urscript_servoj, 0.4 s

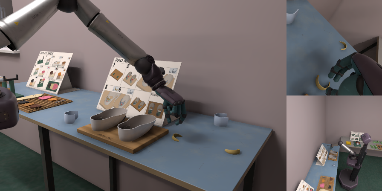R joints -3 57 -27 81 -20 25 74, 640 -221 851, 0 0 -100, 43 -90 0, 18, tips 15 30 124, 24 63 125, 6 63 125, -10 40 66, -22 39 59. Torso joints 680. Base. Camera 24 -809 1160, 60 76 -24, 78 -62 0
servoj([-0.0610, 0.9903, -0.4683, 1.4174, -0.3512, 0.4286, 1.2899])
rq_move(208)
set_thumb([0.015, 0.030, 0.124])
set_index([0.024, 0.063, 0.125])
set_middle([0.006, 0.063, 0.125])
set_ring([-0.010, 0.040, 0.066])
set_little([-0.022, 0.039, 0.059])
set_torso([0.680])
set_base([0.000, 0.000, 0.0000])

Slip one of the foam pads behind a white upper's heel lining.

servoj([-0.0722, 1.1017, -0.4896, 1.3960, -0.3367, 0.3580, 1.3405])
rq_move(215)
set_thumb([0.015, 0.032, 0.124])
set_index([0.024, 0.062, 0.125])
set_middle([0.006, 0.062, 0.125])
set_little([-0.021, 0.039, 0.059])
